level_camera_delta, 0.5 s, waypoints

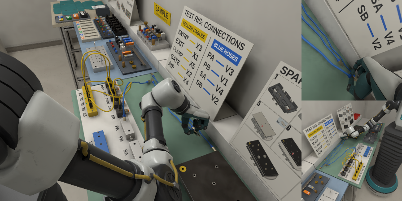R 163 585 513, 13 94 -31, 89 3 46, 1, tips 17 35 106, 20 56 108, 6 45 62, -10 43 56, -22 41 51. Base. Camera 1480, 0 64 77, 100 0 0

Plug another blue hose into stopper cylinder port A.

R467445458468468547499t503518488i502483488m500500500r500501500l500500500 B500500500
